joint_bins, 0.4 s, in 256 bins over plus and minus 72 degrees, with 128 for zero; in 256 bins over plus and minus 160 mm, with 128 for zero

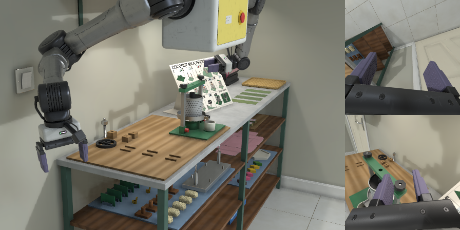R joints 8 90 -82 71 39 87 5, 248 -620 300, 69 72 -11, 71 -63 33, 40. L joints 65 3 119 121 121 83 15, 168 516 228, -3 -9 -100, 53 84 -9, 94. Torso joints 630. Base. Camera -572 1347 668, 44 -85 -28, -89 -46 2

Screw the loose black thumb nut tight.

129 137 130 139 121 110 84 108 128 128 128 128 128 128 128 255 128 128 128 128
